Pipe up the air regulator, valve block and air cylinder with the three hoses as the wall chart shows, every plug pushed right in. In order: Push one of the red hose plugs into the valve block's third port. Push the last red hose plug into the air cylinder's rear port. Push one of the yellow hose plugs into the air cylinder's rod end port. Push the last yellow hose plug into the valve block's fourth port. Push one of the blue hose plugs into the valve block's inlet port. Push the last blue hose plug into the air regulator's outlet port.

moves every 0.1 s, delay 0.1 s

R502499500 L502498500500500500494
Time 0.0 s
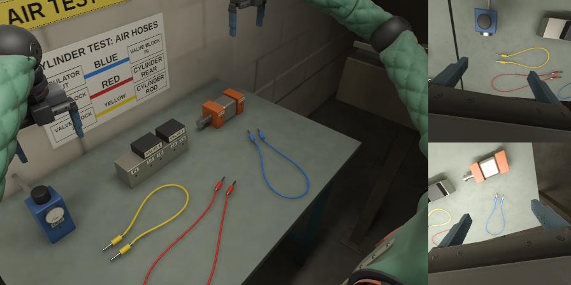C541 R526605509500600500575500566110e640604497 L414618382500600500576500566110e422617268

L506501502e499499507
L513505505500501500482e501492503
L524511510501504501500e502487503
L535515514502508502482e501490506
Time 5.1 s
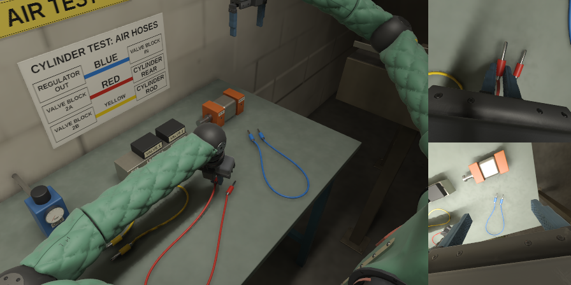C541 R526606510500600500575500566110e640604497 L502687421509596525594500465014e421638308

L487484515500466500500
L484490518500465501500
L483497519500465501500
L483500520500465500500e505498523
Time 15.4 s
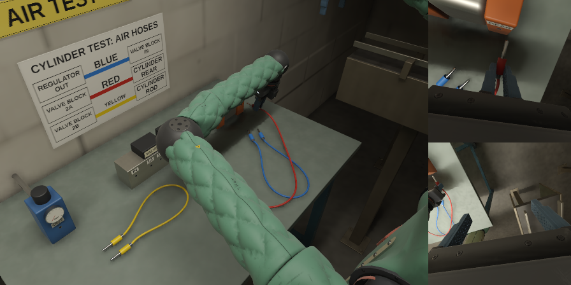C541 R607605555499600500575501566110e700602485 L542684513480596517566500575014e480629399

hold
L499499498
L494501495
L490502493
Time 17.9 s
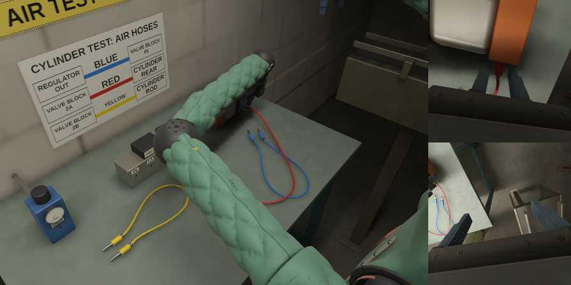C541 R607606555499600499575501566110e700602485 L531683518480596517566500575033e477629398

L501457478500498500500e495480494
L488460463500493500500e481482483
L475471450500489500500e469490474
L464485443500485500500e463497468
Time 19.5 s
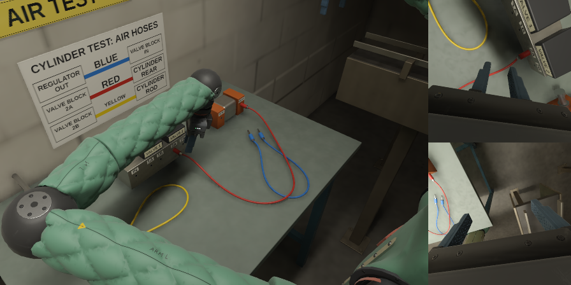C541 R608605555499600500575501566110e700602485 L478667434474596496484500599033e428615330

L460499443500481500500e487507446
L460499442499481500500e489507444
L461499442499480500500e492508444
L460499441500480500500e495509442
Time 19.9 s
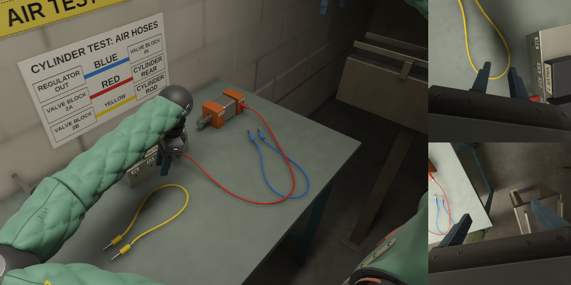C541 R608605555499600500575501566110e700602485 L461667411476596489458500591033e422617304

L459500441500481500500e498510442
L460502442500482500500e501511444
L460507443499483500500e503512445
L469519454499488500500
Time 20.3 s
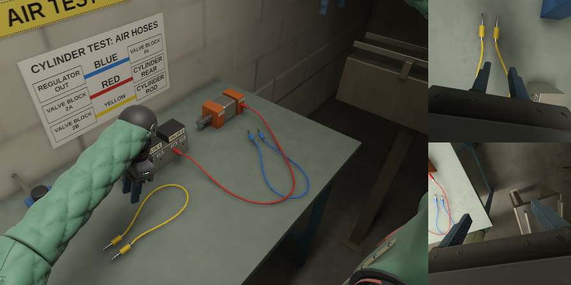C541 R608605555499600500575501566110e700603485 L443668387480596483434500575033e420621277

L479530468500494500500
L489530483500497500500
L496522493
L500511499
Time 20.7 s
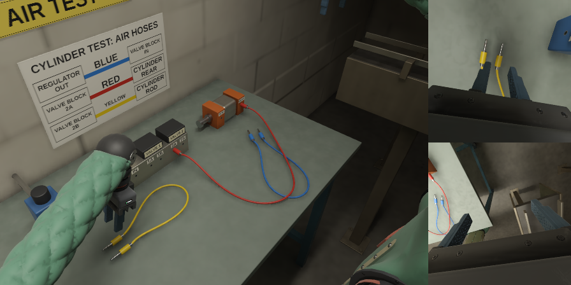C541 R608605555499600500575501566110e700603485 L435680375482596481428500569033e422628261

hold
hold
hold
hold
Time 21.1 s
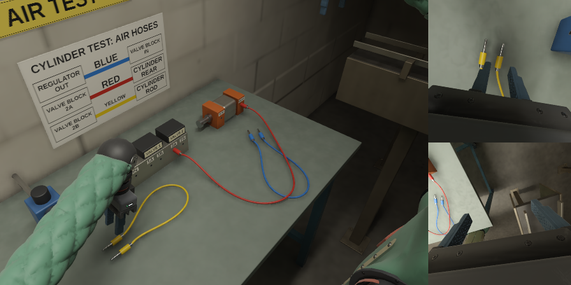C541 R608605555499600500575501566110e700603485 L435681375482596481428500569033e422628261

L500507499
L500517499
L500526498e499507506
Re494498502 L500528498500501500500
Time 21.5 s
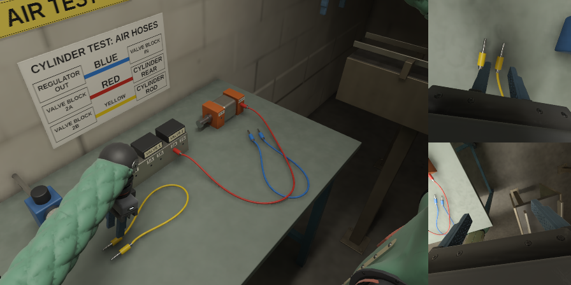C541 R608605555499600500575501566110e700603485 L435686375482596481428500569033e422630261

L500523498
L501514499
L501508498
hold
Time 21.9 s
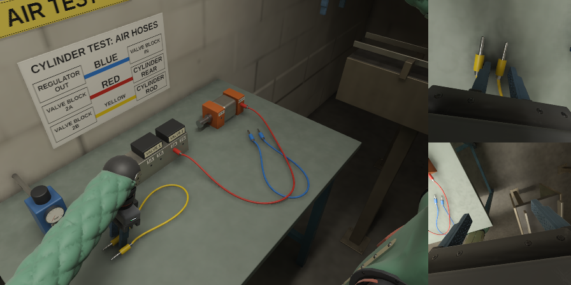C541 R608605555499600500575501566110e700602485 L435695375482596480428500570033e421631261

L500499499
L500499499500500500467
hold
hold
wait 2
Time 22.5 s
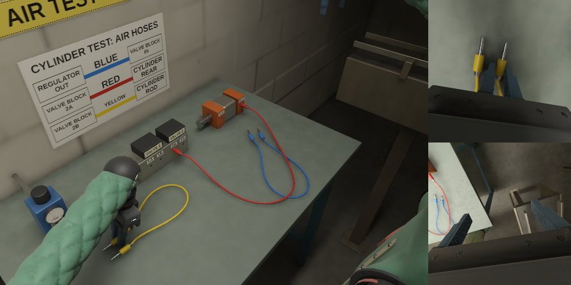C541 R608605555499600500575501566110e700602485 L435695375482596480428501570014e421631261

hold
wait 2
L500492499
L500484499
L501472500
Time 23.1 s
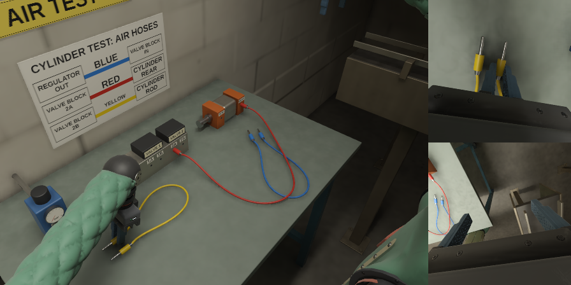C541 R608605555499600500575501566110e700602485 L435693375482596480428500570014e421631261

L504464501500502500500
L508462507500504500500
L511465511500506500500
L510476511500506500500
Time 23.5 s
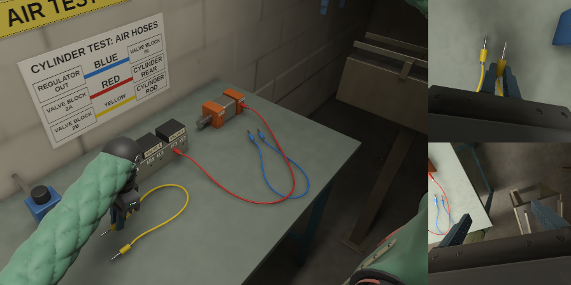C541 R608605555499600500575501566110e700602485 L438678378481596482432500573014e421626264

L508486509500505500500
L505494505
hold
hold
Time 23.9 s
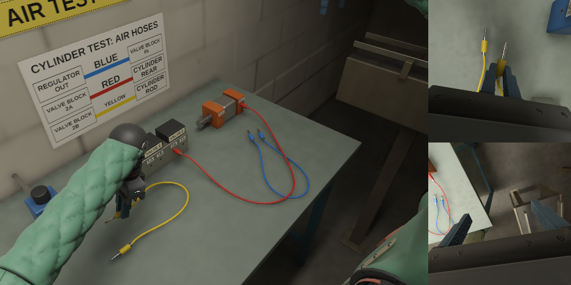C541 R608605555499600500575501566110e700602485 L440674381480596482435500576014e421625267

hold
L504496503500502500500
L509493510500505500500
L517493519500509500500e497494526
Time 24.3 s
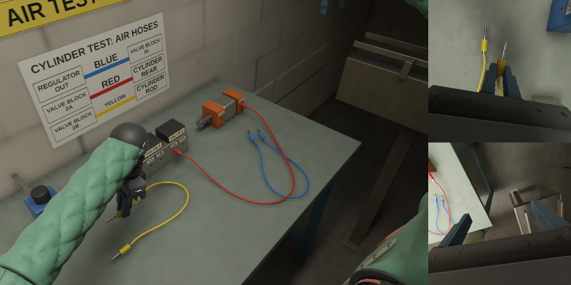C541 R608605555499600500575501566110e700602485 L442673383479596483438500578014e421624270

L525494527500512500500e497493537
L534497536500516500500e497495548
L539499542501518500500e499495555
L541500546501519500500e501496560
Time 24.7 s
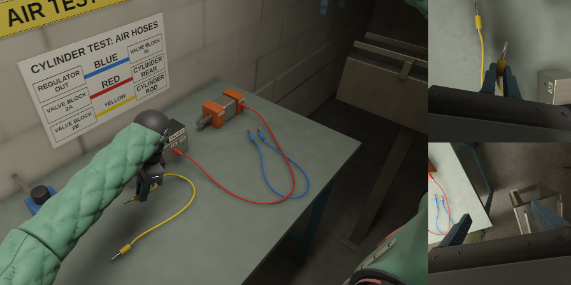C541 R608605555499600500575501566110e700602485 L453672395476596487453501588014e420622281

L540500546501519499500e504498561
L540501545500519499500e506499560
L541501545500520500500e509498561
L541500544501520500500e511500558
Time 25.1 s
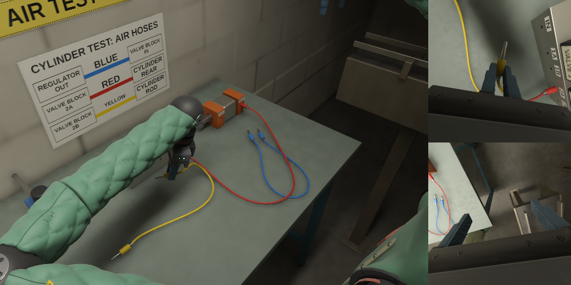C541 R608605555499600500575501566110e700602485 L471673415474596493480501598014e421619305

L543500545501520500500e514500559
L541500546501519500500e517501559
L542500547501520499500e520501559
L541500546501520499500e521503555
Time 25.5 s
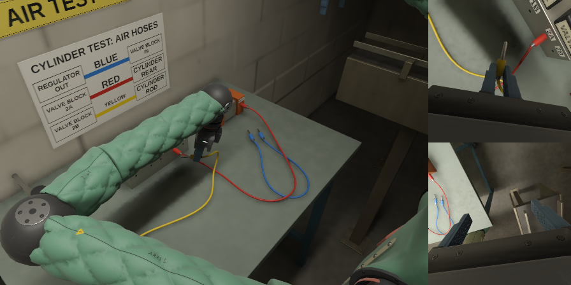C541 R608605555499600500575501566110e700602485 L491674438474596502512501599014e429618334

L541500545501520500500e523504554
L540501544501519500500e524505551
L541502545500520500500e527506552
L540502545500520500500e529506550
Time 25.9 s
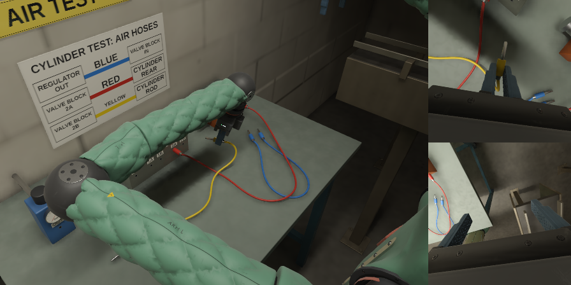C541 R608605555499600500575501566110e700602485 L507674455475596509537501593014e436618350

L538501546501519500500e530506547
L535503548501518499500e531508545
L530507548501516500500e531511542
L515513544501510500500e526515534
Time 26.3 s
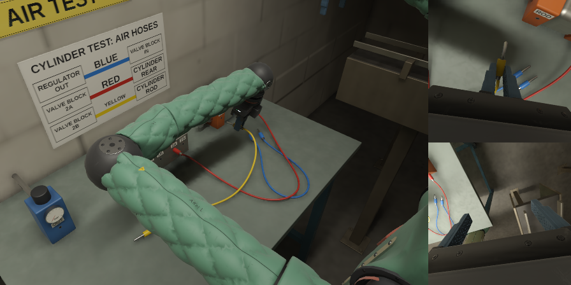C541 R608605555499600500575501566110e700602485 L524677478479597516563501578014e452620374

L499518537501505500500e520517526
L489516526
L487511513
L491505504501500500500
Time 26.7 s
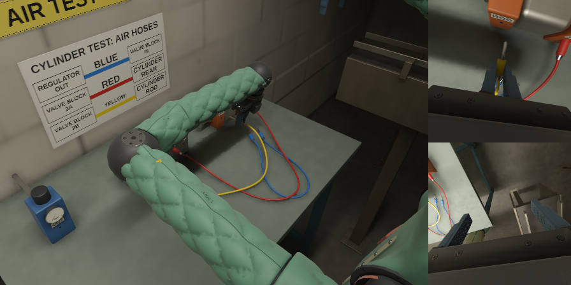C541 R607605555499600500575501566110e700602485 L523683489480597517567501575014e457623379

hold
hold
hold
hold
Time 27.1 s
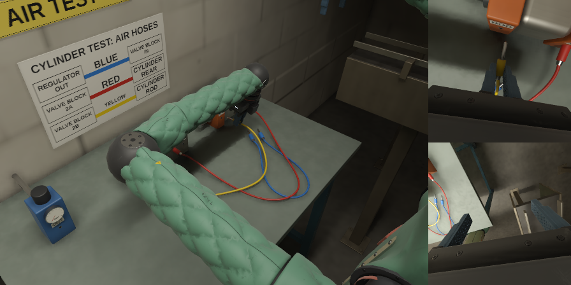C541 R608605555499600500575501566110e700602485 L522684490480596517567501575014e456625379

hold
hold
hold
hold
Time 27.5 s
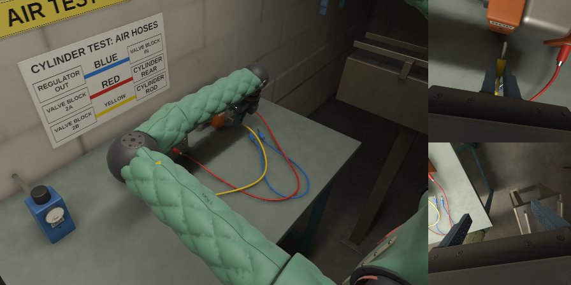C541 R608605555499600500575501566110e700602485 L522684490480596517567501575014e456625379

L495500497
L491503496
L489503498
L490501500
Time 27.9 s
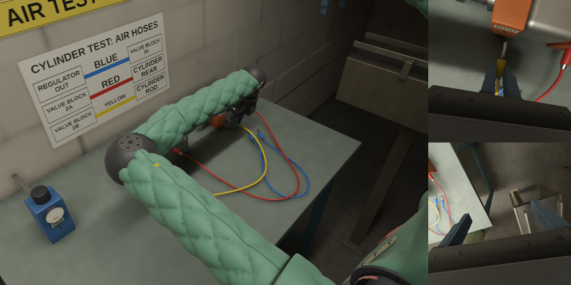C541 R608605555499600500575501566110e700602485 L519686490480596517567501575014e455626378

L492499502
L494499503
L494498504
L493498505
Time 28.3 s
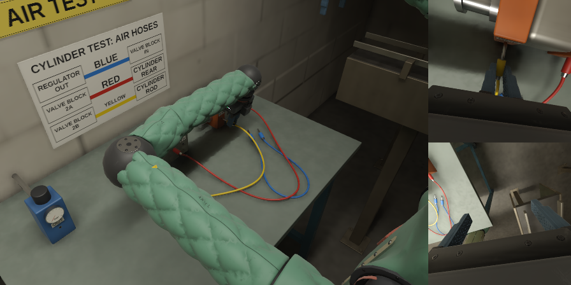C541 R608605555499600500575501566110e700602485 L516686491480596517567501575014e454626377

L491498506
L490499507
L490499507e506503507
L490499508e505502505
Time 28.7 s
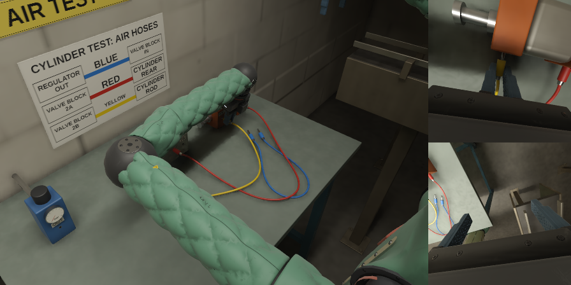C541 R608605555499600500575501566110e700602485 L513686494480597517567501575014e455626378

L489499508
L489499508
hold
hold
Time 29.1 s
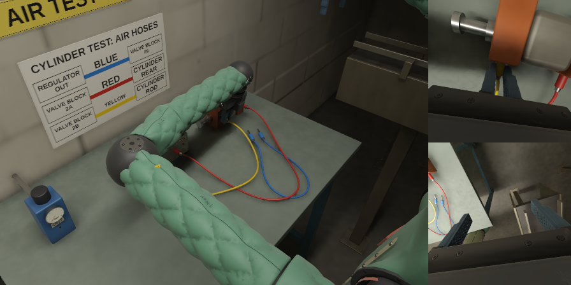C541 R608605555499600500575501566110e700602485 L511686496481597516567501575014e456627379

L497499501502500501519
L500498499
L502491497
L503482494
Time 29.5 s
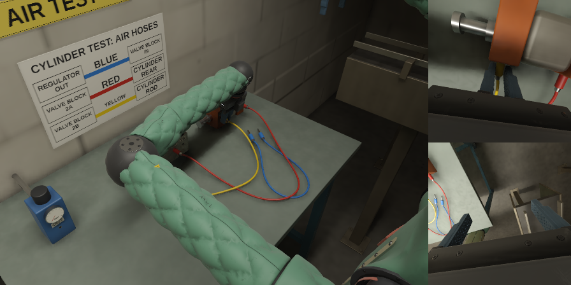C541 R607606555499600500575501566110e700602485 L511685496480597516566501575033e455626378

L505468488501499500500
L504460479501496500500e497481493
L496460464500490500500
L485468450500483500500
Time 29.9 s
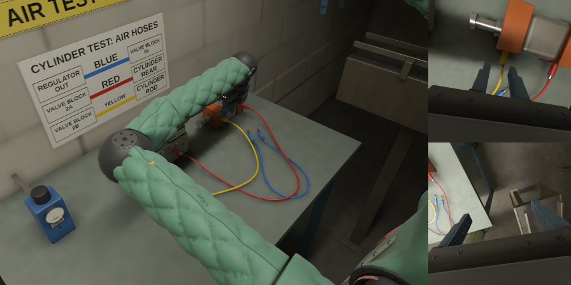C541 R608605555499600500575501566110e700602485 L512673490479596517563500577033e453620375

L476482442500478500500e475492465
L472494440499477500500e474497462
L470500439499477500500e475501461
L471501438499476500500e475503458
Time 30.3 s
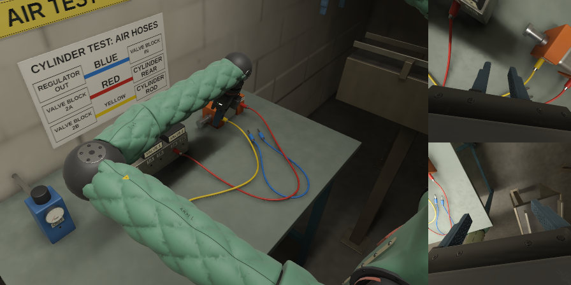C541 R607605555499600500575501566110e700602485 L500667463475596509533500594033e440614355

L471500437499476500500e476504456
L471499436499476500500e477504453
L471500437499476499500e480505453
L470501436499475500500e480507449
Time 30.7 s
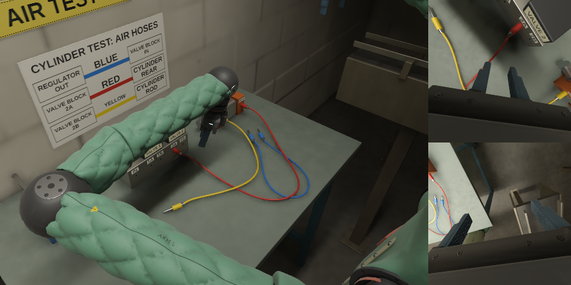C541 R608605555499600500575501566110e700602485 L490667441473596501504500600033e432614339

L470502436499476500500e483506448
L472502440499478500500e486507450
L475505447499483500500e488510453
L479509456499488500500e491510460
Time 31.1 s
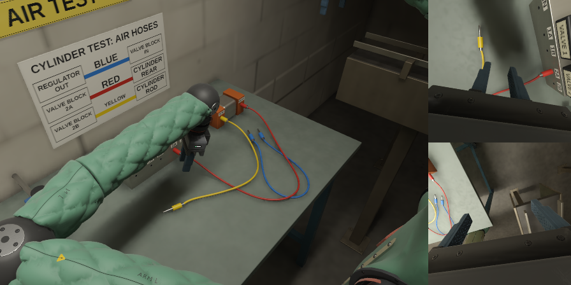C541 R608605555499600500575501566110e700602485 L477668416474596492471500596033e424616315

L487513473
L494514487500498500500
L498509496
L500503498
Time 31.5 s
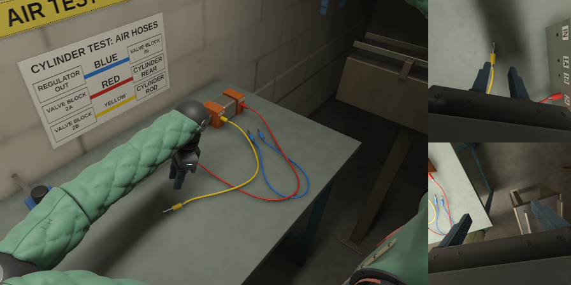C541 R608605555499600500575501566110e700602485 L472674406475596490464500593033e421620302

hold
hold
L501505496500499500500
L502514494500497500500
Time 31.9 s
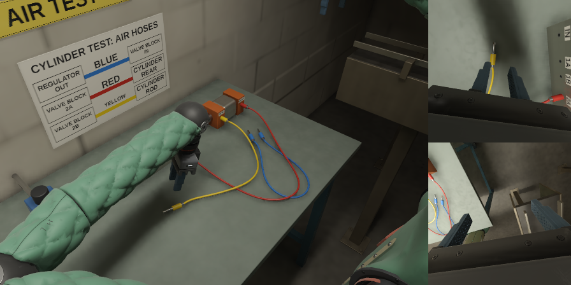C541 R608605555499600500575501566110e700602485 L472675406475596490463500593033e421620302

L503526491500494500500
L503534490500492500500e498518502
L502535492500493499500e499516503
L501531495500496500500
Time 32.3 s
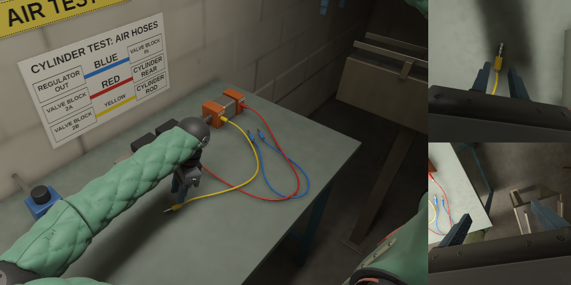C541 R608605555499600500575501566110e700602485 L473686403476596488456500590033e420625301

L501523497500498500500
L501514498
L500506498
hold
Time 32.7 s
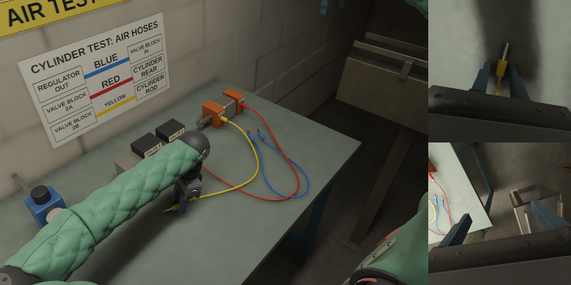C541 R608605555499600500575501566110e700602485 L474695402477596487453501588033e420629302

L500499499
L500499499500500500467
hold
hold
hold
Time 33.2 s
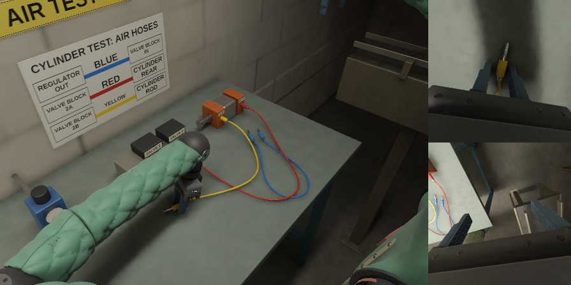C541 R608605555499600500575501566110e700602485 L474695402477596487453501588014e420630302

hold
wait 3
L500491499
L500482500501501500500
L501470501501504500500
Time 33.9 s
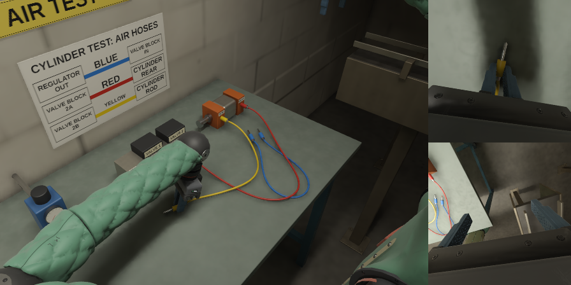C541 R608605555499600500575501566110e700602485 L473694402477596487453501588014e420629302

L503463503500509500500
L507459512500518500500e504480514
L512464521500525500500
L517472531500528500500
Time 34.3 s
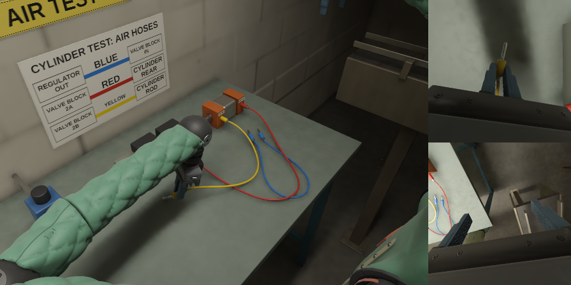C541 R608605555499600500575501566110e700602485 L475681405475596491466500594014e421623303

L520483538500529500500
L521494541500529500500e508498541
L522501540500529500500e508502539
L522504541501529500500e510504540
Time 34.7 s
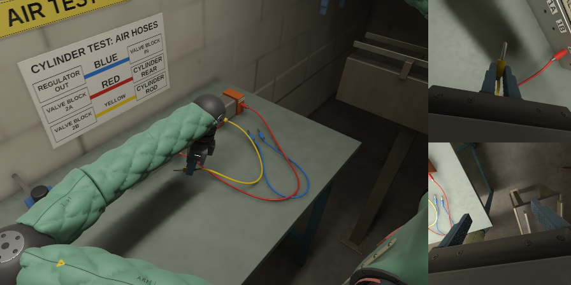C541 R608605555499600500575501566110e700602485 L484673422474596502512501599014e424618320

L521505542501529500500e510506538
L516507542501529500500e509508533
L510511543501528500500
L499515538501521500500
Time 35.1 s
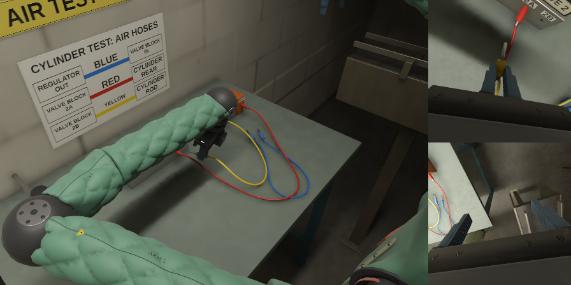C541 R608605555499600500575501566110e700602485 L492676438476596512548501587014e428619331

L491517533501514500500
L487515522
L488511512
L492505504500500500500
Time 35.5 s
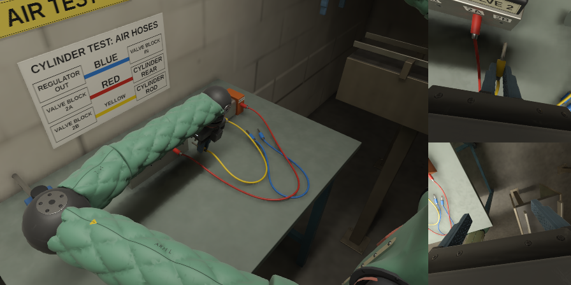C541 R607605555499600500575501566110e700602485 L490683452480596517567501575014e430625338

hold
hold
hold
L495501497
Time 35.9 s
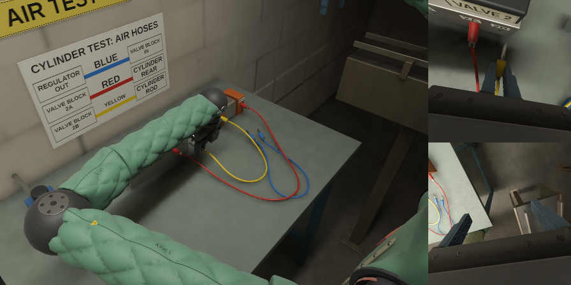C541 R608605555499600500575501566110e700602485 L488684454480596517567501574014e430626338

L490503495
L489503496
L491501498501500500500e500502500
L493500501
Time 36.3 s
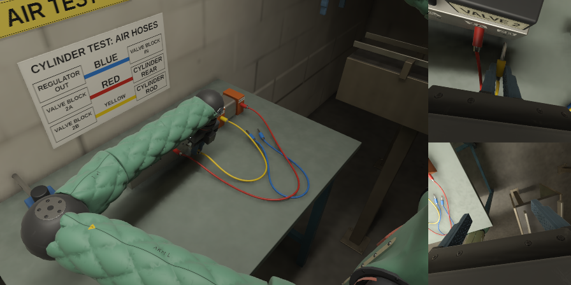C541 R608605555499600500575501566110e700602485 L485686453480596517567501574014e429627336

L494498503
L494498505
L493499505
L491499506
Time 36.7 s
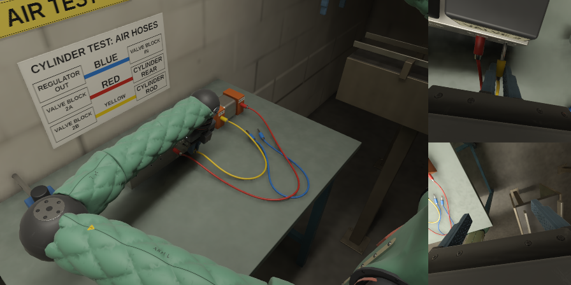C541 R608605555499600500575501566110e700602485 L482686455480596517567500575014e429626336

L491499506
L490499507
L489499507
L489499508
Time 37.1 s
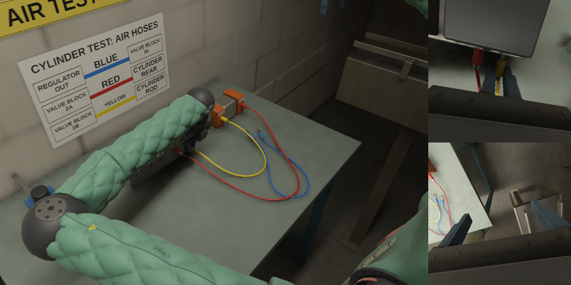C541 R608605555499600500575501566110e700602485 L479686458480597517567500574014e429627337

L490499507
hold
hold
hold
